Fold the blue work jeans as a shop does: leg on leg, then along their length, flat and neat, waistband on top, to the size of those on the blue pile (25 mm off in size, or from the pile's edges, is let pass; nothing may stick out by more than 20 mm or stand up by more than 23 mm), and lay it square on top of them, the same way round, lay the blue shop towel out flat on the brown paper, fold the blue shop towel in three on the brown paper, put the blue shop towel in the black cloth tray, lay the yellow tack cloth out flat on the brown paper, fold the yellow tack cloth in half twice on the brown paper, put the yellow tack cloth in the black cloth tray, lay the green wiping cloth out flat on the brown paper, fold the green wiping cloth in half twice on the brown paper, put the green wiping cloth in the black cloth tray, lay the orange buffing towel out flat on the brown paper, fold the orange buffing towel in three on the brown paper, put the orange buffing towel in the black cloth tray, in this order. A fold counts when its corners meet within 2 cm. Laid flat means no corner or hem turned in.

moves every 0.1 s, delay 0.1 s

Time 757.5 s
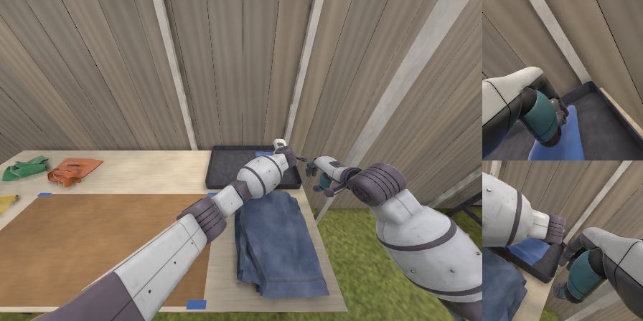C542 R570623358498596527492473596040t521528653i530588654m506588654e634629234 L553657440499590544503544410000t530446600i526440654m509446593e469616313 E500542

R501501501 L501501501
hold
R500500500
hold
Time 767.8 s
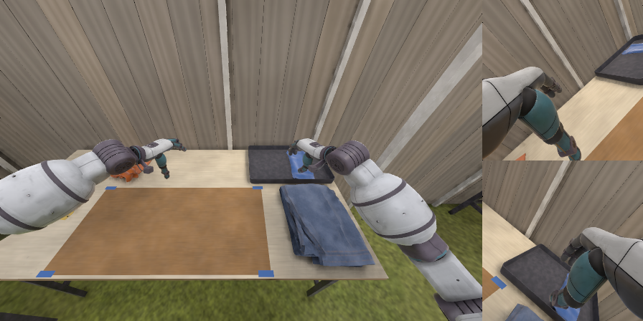C542 R561623387491594533476465591071t521513653i530603654m505603654e632627259 L424623387512594532468534412119t521514652i530371653m505370655e337587257 E500542

B495537499
B495537500
B494538501
B494538500
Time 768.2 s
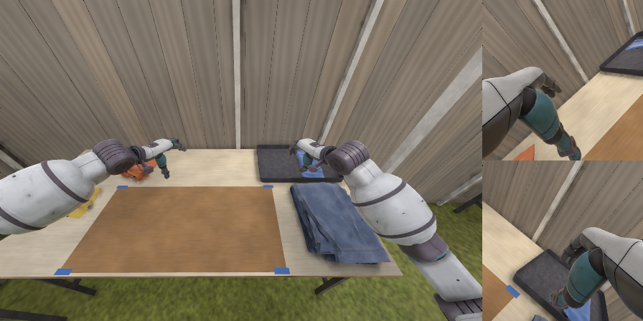C542 R561623387491594533476465591071t521513653i530603654m505603654e632627259 L424623387512594532468534412119t521514652i530371653m505370655e337587257 E500542

B495539500
B495539500
B494540500
B494540500
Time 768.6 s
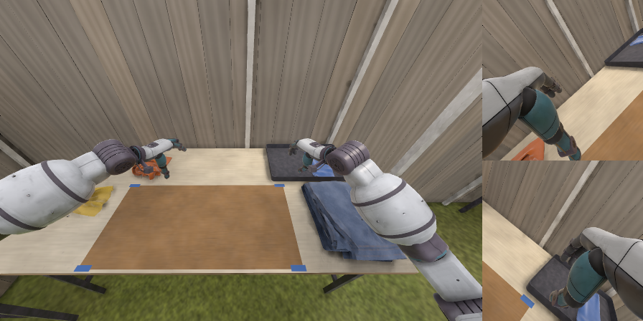C542 R561623387491594534476465591071t521513653i530603654m505603654e632627259 L424623387512594532468534412119t521514652i530371653m505370655e337587257 E500542

B494540500
B494541500
B494541500
B494541500
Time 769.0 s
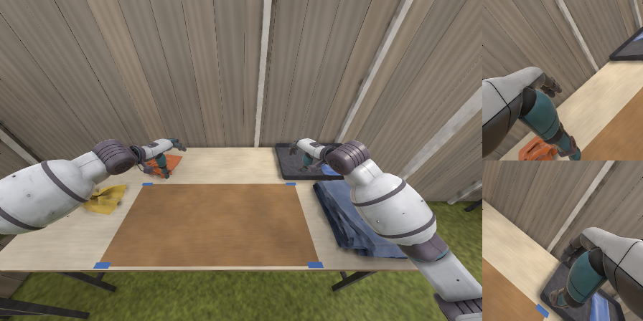C542 R561623387491594533476465591071t521513653i530603654m505603654e632627259 L424623387512594532468534412119t521514652i530371653m505370655e337587257 E500542

B494541500
B495541499
B495541499
B494541500
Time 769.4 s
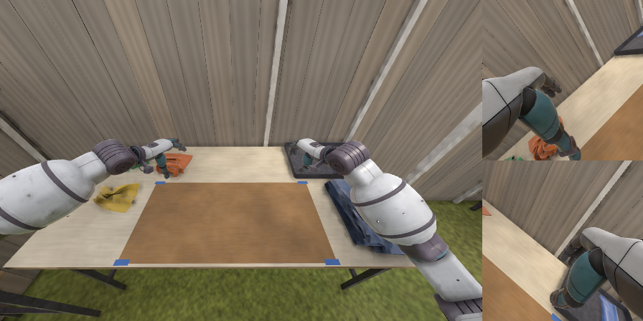C542 R561623387491594533476465591071t521513653i530603654m505603654e632627259 L424623387512594532468534412119t521514652i530371653m505370655e337587257 E500542

B494540501
B494540500
B494540500
B494540500
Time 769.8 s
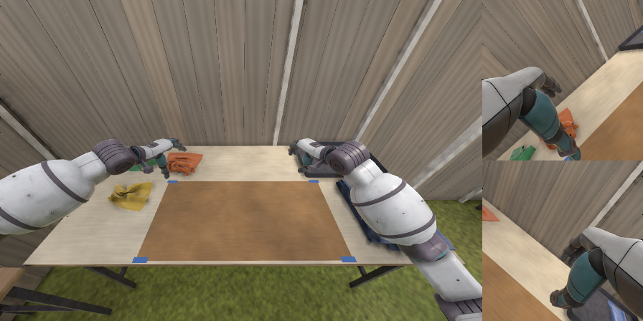C542 R561623387491594533476465591071t521513653i530603654m505603654e632627259 L424623387512594532468534412119t521514652i530371653m505370655e337587257 E500542

B494540500
B495540500
B495539500
B495538500
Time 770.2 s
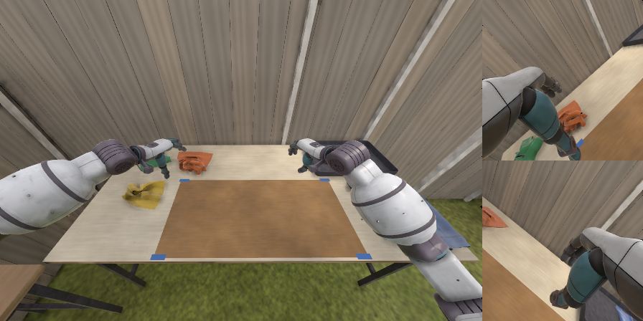C542 R561623387491594533476465591071t521513653i530603654m505603654e632627259 L424623387512594532468534412119t521514652i530371653m505370655e337587257 E500542

B494537500
B494537500
B495537500
B495536500
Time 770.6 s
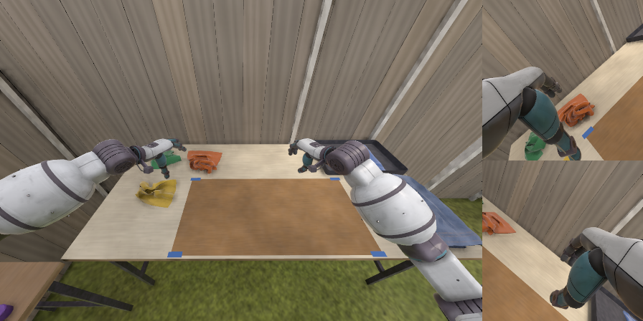C542 R561623387491594533476465591071t521513653i530603654m505603654e632627259 L424623387512594532468534412119t521514652i530371653m505370655e337587257 E500542

B495535500
B495534499
B495533499
B495532500
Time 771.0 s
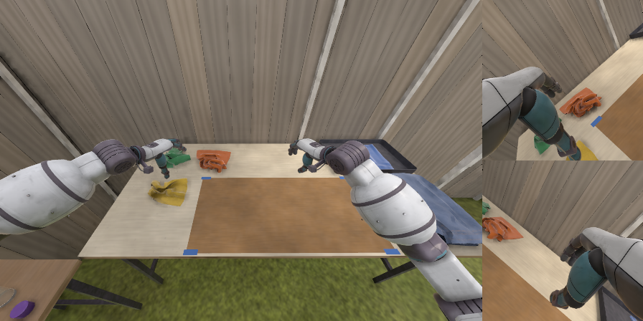C542 R561623387491594533476465591071t521513653i530603654m505603654e633627259 L424624387512594532468534412119t521514652i530371653m505370655e337587257 E500542

B496532500
B496531500
B496530500
B496529500
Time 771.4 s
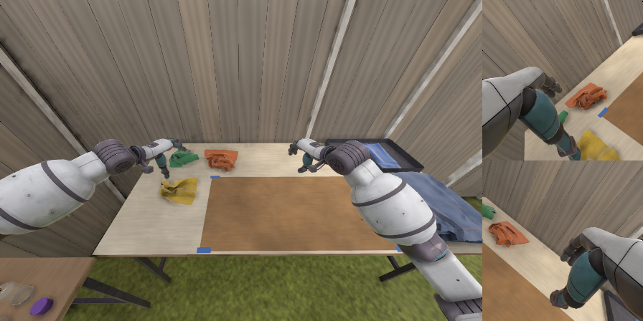C542 R561623387491594533476465591071t521513653i530603654m505603654e632627259 L424623387512594532468534412119t521514652i530371653m505370655e337587257 E500542

B496527500
B496526500
B496525500
B496524500
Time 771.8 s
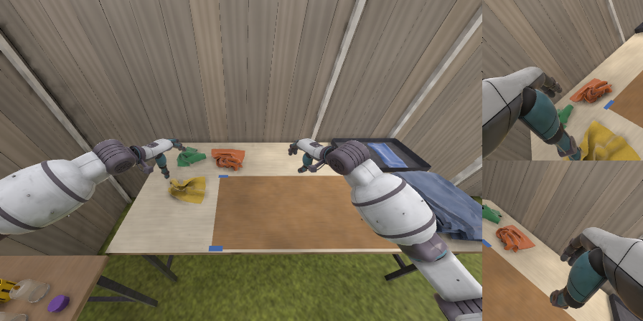C542 R561623387491594533476465591071t521513653i530603654m505603654e632627259 L424623387512594532468534412119t521514652i530371653m505370655e337587257 E500542

B497523500
B497522500
B497521500
B497519500
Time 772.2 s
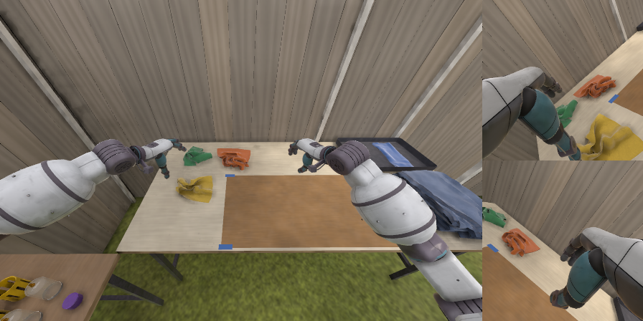C542 R561623387491594533476465591071t521513653i530603654m505603654e632627259 L424623387512594532468534412119t521514652i530371653m505370655e337587257 E500542

B498518500
B498517500
B498515500
B498513500
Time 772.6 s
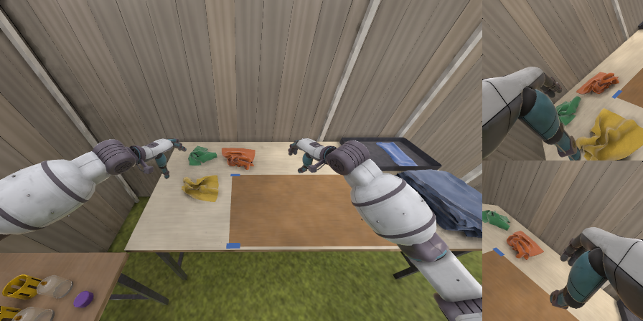C542 R561623387491594533476465591071t521513653i530603654m505603654e632627259 L424623387512594532468534412119t521514652i530371653m505370655e337587257 E500542

B498512500
B498511500
B499510500
B499509500
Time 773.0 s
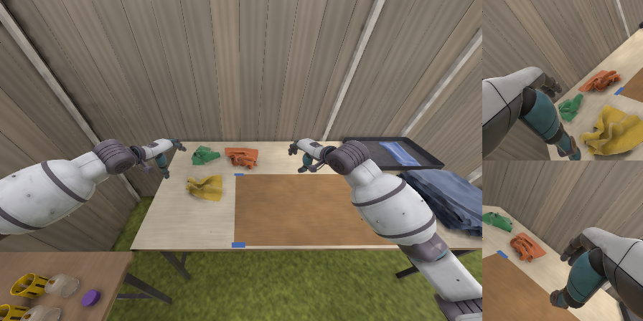C542 R561623387491594533476465591071t521513653i530603654m505603654e632627259 L424623387512594532468534412119t521514652i530371653m505370655e337587257 E500542

B499507500
B499505500
B499503500
B500502500
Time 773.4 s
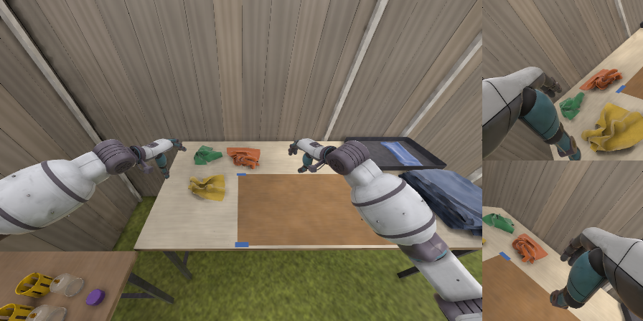C542 R561623387491594533476465591071t521513653i530603654m505603654e633627259 L424624387512594532468534412119t521514652i530371653m505370655e337587257 E500542

hold
hold
hold
hold
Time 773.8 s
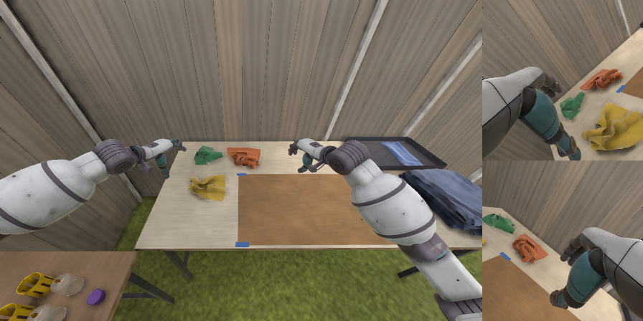C542 R561623387491594533476465591071t521513653i530603654m505603654e632627259 L424623387512594532468534412119t521514652i530371653m505370655e337587257 E500542

hold
hold
hold
hold
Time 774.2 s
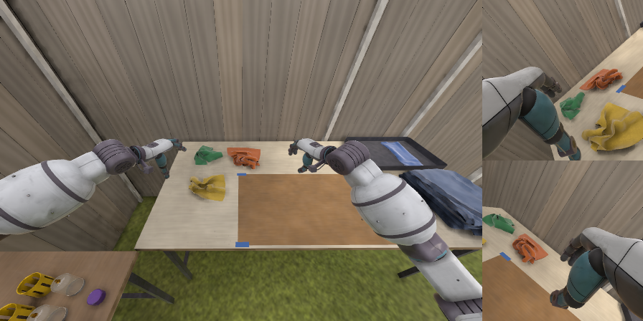C542 R561623387491594533476465591071t521513653i530603654m505603654e632627259 L424623387512594532468534412119t521514652i530371653m505370655e337587257 E500542

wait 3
Lt506497501i500498499m500499500
Lt541472502i502483493m500489499
Lt570435487i504472485m500473494
Lt567402462i506464476m501455482
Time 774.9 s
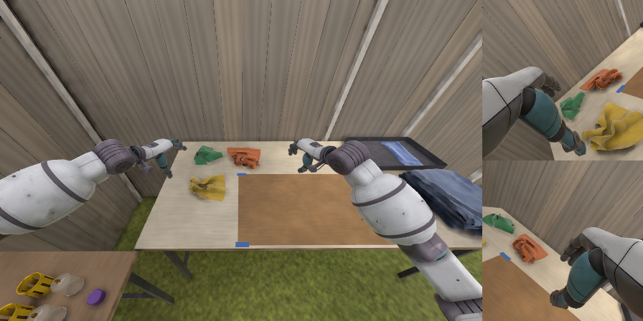C542 R561623387491594533476465591071t521513653i530603654m505603654e632627259 L424623387512594532468534412118t545501655i531361650m505364654e337587257 E500542

Lt523391443i505469475m501459479
Lt482416450m501474484
Lt474456473i502490490m500485487
Lt487488494i499501501m500494494
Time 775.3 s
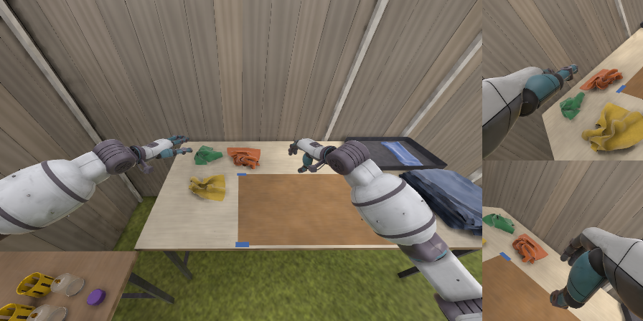C542 R561623387491594533476465591071t521513653i530603654m505603654e632627259 L424623387512594532468534412040t585382598i537326624m506317633e337587257 E500542

Lt498507506i492529523m499524515
Lt494525514i487569534m499588523
Lt479541514i491598527m501624483
Lt463553502i497585509m503600448
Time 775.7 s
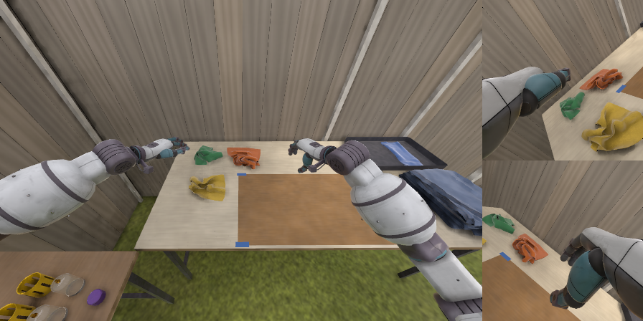C542 R561623387491594533476465591071t521513653i530603654m505603654e632627259 L424623387512594532468534412000t573390606i526370653m505371654e337587257 E500542

Lt462546492m503547444
Lt474531491
Li500505499m501501491
Lt495502495i500504499
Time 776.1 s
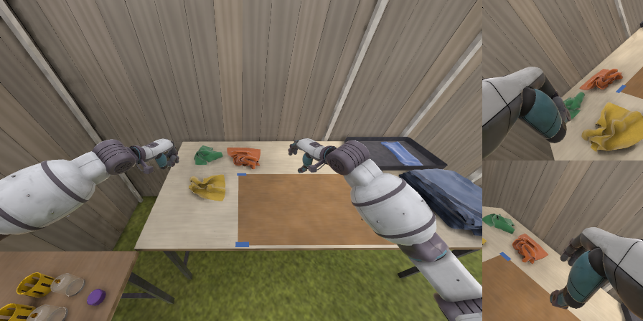C542 R561623387491594533476465591071t521513653i530603654m505603654e632627259 L424623387512594532468534412000t534443603i526436655m509446596e337587257 E500542

R490504499499500500500 L499505501500501500500t498501498i500503499m500500498
R472511496497500499500 L497514502499504500500
R458516495495500498500 L495520503499506501500t498500499
R454517495495500498500 L494522504499506501500i500502499
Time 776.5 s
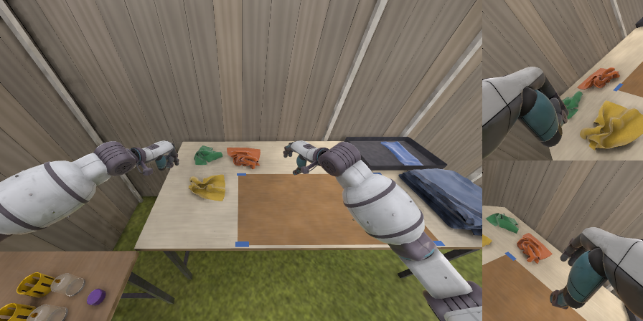C542 R553627386492595530476468592071t521513653i530603654m506603654e629629261 L423627388513594531464533413000t531445600i526440654m509445593e336587257 E500542

R455517494495500498500 L494521504499506500500i500501500
R457517494495500499500 L496521503498507500500
R458516494495499499500 L496520503499507500500
R457517494495499498500 L496522503499506500500i500501500
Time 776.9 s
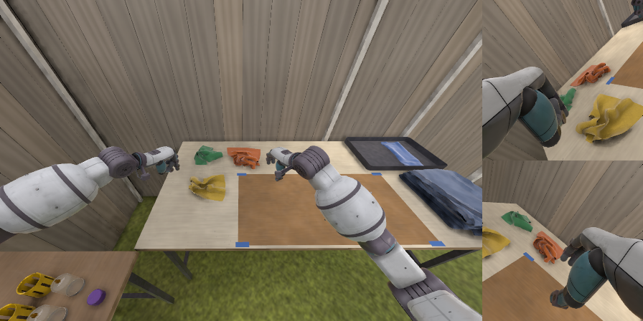C542 R534634383494597523475476594071t521513653i530603654m506603654e616637269 L421637389515595528455531416000t529445600i526440654m509446593e337587258 E500542

R456517494495500498500 L495522503499506501500i500501500
R456518494495500499500 L495521503499506501500
R457518493494500499500 L496522503498506500500i500501500
R458521492494500498500 L497522504499506500500
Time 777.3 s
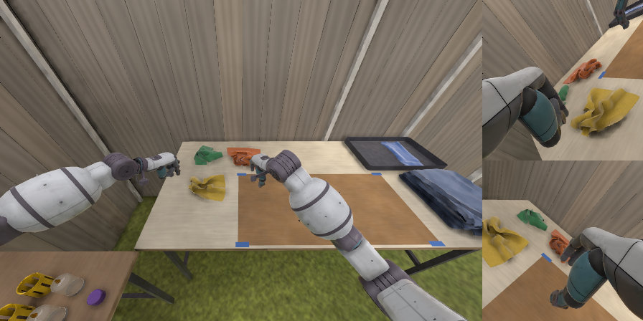C542 R515642380496599515475484595071t521513653i530603654m506603654e602642275 L419646390516596525447530420000t529445600i526441654m509446593e338588260 E500542

R460523493494500498500 L497522506499505501500
R460525493493499498500 L497522507499505501500
R460525493492499498500 L499521507499505500500
R461525493492500498500e468504510 L499521507499505500500
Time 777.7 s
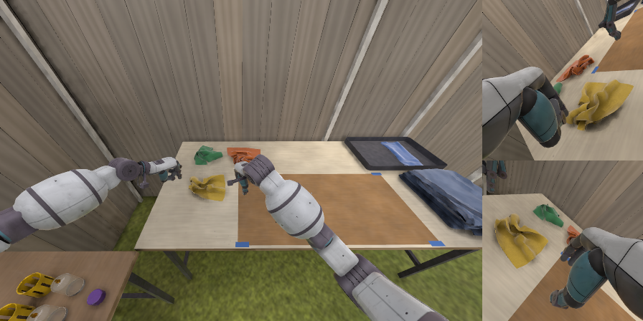C542 R497653377499600505474495596071t521513653i530603654m506603654e586646280 L418656393517596522441528425000t529445600i526440654m509446593e340591263 E500542

R461524493493500498500 L498521507499505501500
R460524493493500498500e469502510 L498521507500504501500
R460525493493500498500e478495517 L499522508500504501500
R460525493493500498500e478493518 L499522508499505501500
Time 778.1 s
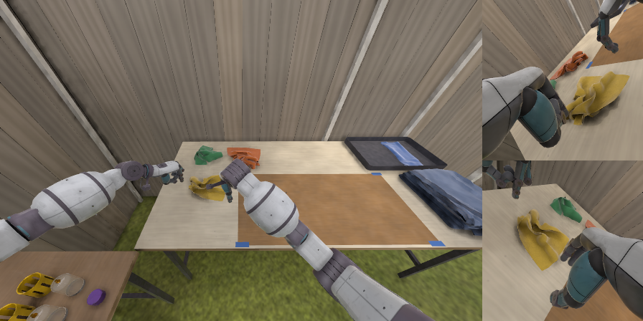C542 R479664373503600493474508596071t521513653i530603654m506603654e572648285 L418666396518596520435527429000t529445600i526440654m509446593e344597267 E500542

R469519495495500499500 L499516506499504500500
R486510497497500500500 L499508502
R498501498 L500501500
R501498499
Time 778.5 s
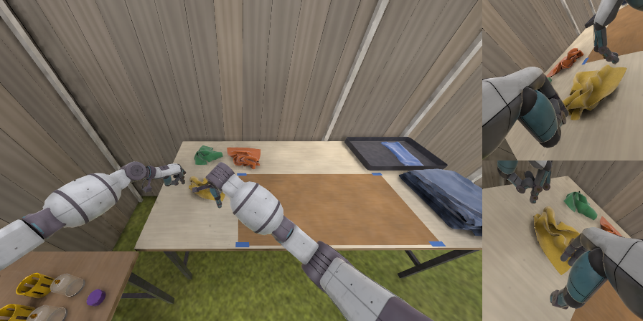C542 R470670371505599486474515596071t521513653i530603654m506603654e564646289 L418671398519597518432526431000t529445600i526440654m509446593e349601269 E500542

hold
hold
hold
R500501501 L499501501
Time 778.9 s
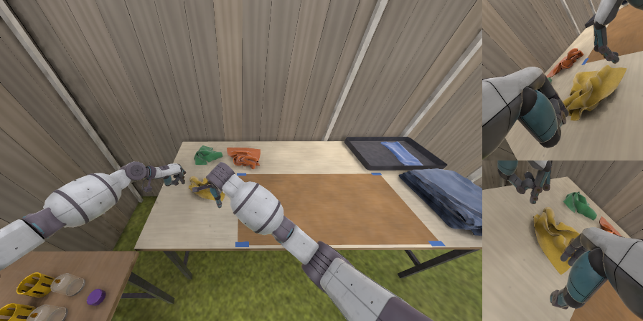C542 R469670371504599486474514596071t521513653i530603654m506603654e564646289 L417671398519597518432526431000t529445600i526440654m509446593e348601270 E500542

R501501501
hold
hold
hold
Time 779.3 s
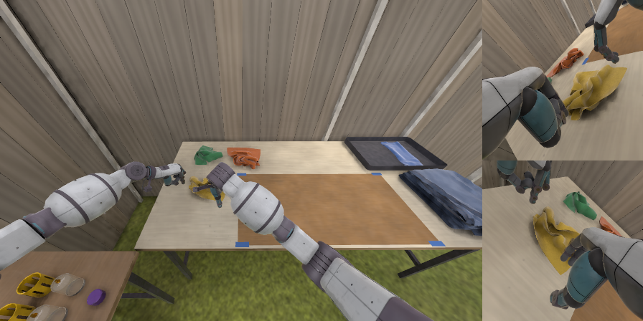C542 R469670372504599486474514596071t521513653i530603654m506603654e564646290 L417671398519597518432526431000t529445600i526440654m509446593e348601270 E500542

R499507499 L503508505
R499514499 L507515509
R500518499 L510518511
R500516500 L509515511e510508511
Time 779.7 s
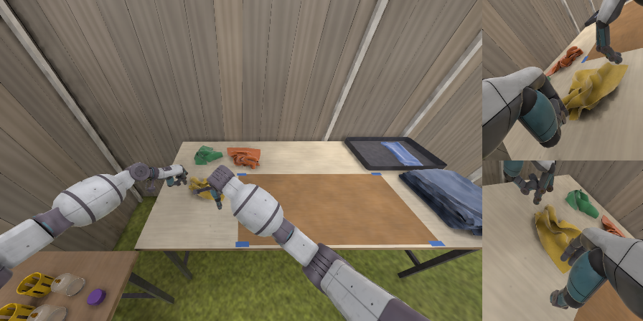C542 R469674371504599486474514596071t521513653i530603654m506603654e564647288 L419676401519597518432526431000t529445600i526440654m509446593e351604272 E500542

R500513500 L506512506
R500510500 L502510502
R500507500 L501508500
R500508499 L501508499
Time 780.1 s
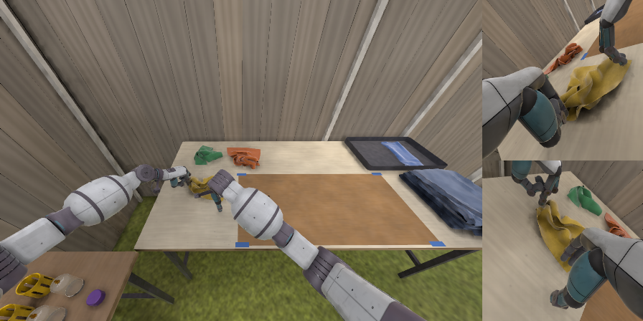C542 R469679371504599486474514596071t521513653i530603654m506603654e564648286 L421681403519597518432526431000t529445600i526440654m509446593e354607275 E500542

R500507499 L501507500
R500505500 L500504501
R500504500 L500504500
R500503500 L501504500
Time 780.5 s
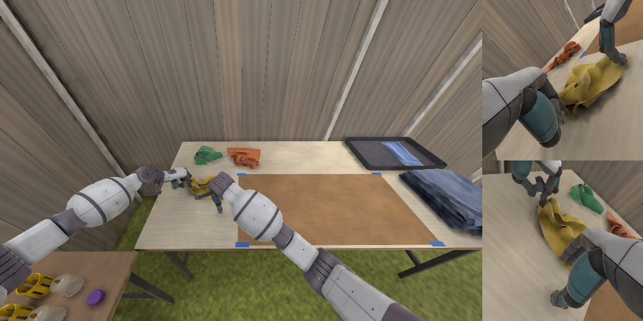C542 R469682371504599486474514596071t521513653i530603654m506603654e564649285 L421683403519597518432526431000t529445600i526440654m509446593e355609275 E500542

R500502500
hold
Ri500501501m500501501 L499500500
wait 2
Ri500502500m501501500
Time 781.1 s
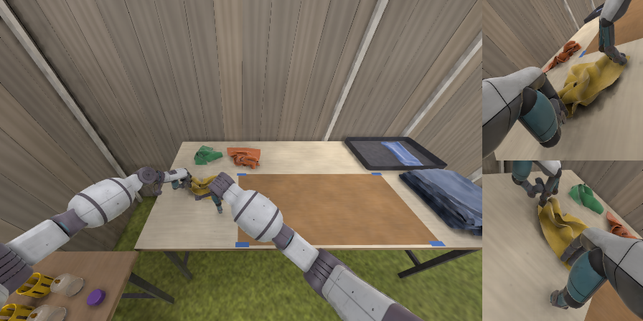C542 R469682371504599487474514596071t521512653i530603655m506603655e564649285 L422684403519597518432526431000t529445600i526440654m509446593e356609275 E500542

L500500500
L501499500
Rm500501500
hold
Ri500503499m500501500
hold
Ri500503500 L497500500
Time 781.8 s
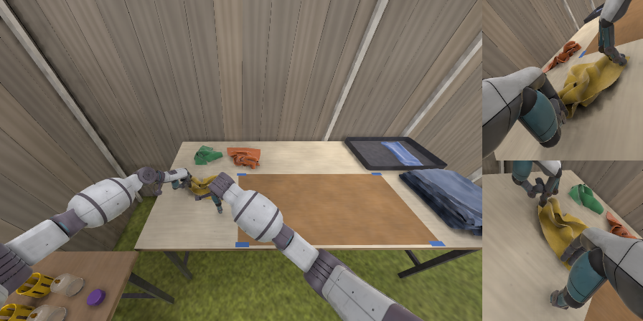C542 R469682371504599487474513596071t521512653i530603655m506604654e565649285 L422684403519597518432526431000t529445600i526440654m509446593e356609275 E500542

L491500499
Rm499502501 L487500499
L487500499
Ri500501500 L488501498
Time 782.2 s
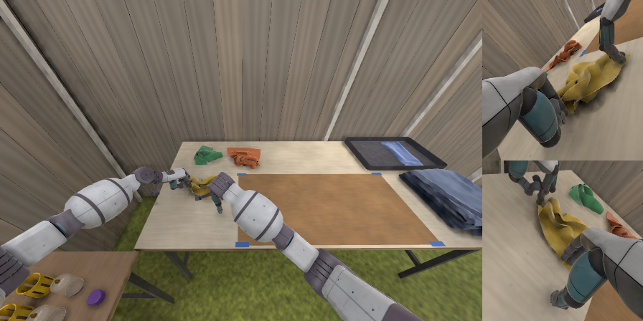C542 R469682371504599487474513596072t521512653i530605655m506604654e564649285 L419684402519597518432526431000t529445600i526440654m509446593e355609274 E500542

L489501496
Ri501500500 L491501494
L493500491
L494500489
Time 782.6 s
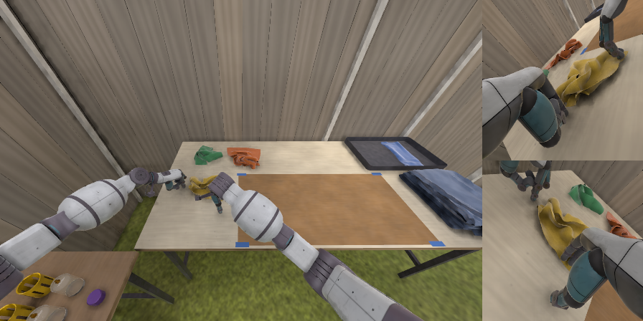C542 R469682371504599487474513596072t521512653i530605655m506604655e565649285 L414684401519597518432526431000t529445600i526440654m509446593e353608271 E500542

Ri500499500 L495500488
L496500489
L495500489
L496500488
